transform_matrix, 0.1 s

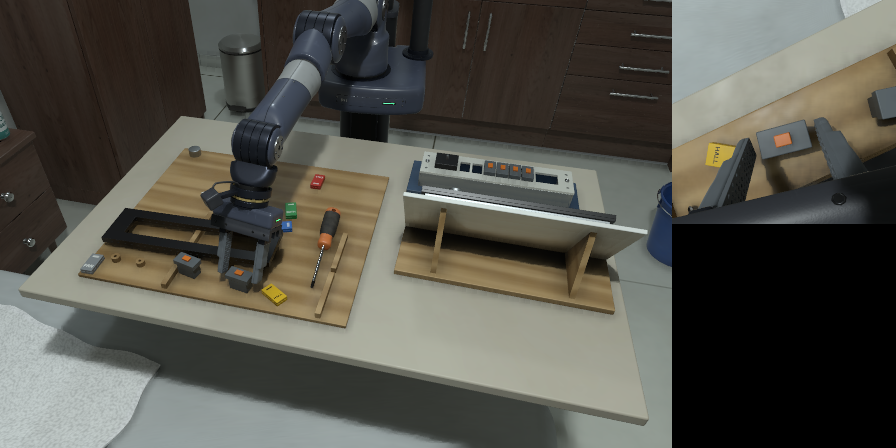R 844 -128 46, 43 -11 -90, -25 -97 0, 56. Base. Camera 1483 125 715, -76 -10 -64, -14 99 0
matrix: 0.869 -0.254 0.425 0.844 -0.229 -0.967 -0.111 -0.128 0.439 -0.001 -0.898 0.046; gripper: 0.056
base: 0.000 0.000 0.000

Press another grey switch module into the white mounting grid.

matrix: 0.869 -0.254 0.424 0.844 -0.228 -0.967 -0.110 -0.128 0.438 -0.001 -0.899 0.046; gripper: 0.016
